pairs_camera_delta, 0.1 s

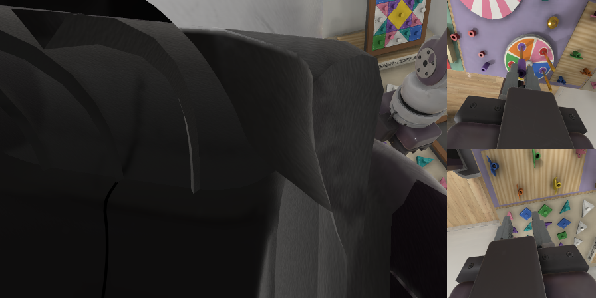R 285 7 577, 0 52 85, -32 -81 49, 38. L 12 43 557, 0 52 85, 95 -27 16, 16. Base. Camera 1469, 0 -52 -86

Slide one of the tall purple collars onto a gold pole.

R: position x=+0 y=+0 z=+0 | L: position x=+0 y=+3 z=+5 rotation rx=+0.1 ry=+0.0 rz=+0.0 grip=-16 | base forward=+0 left=+0 turn_left=+0.0
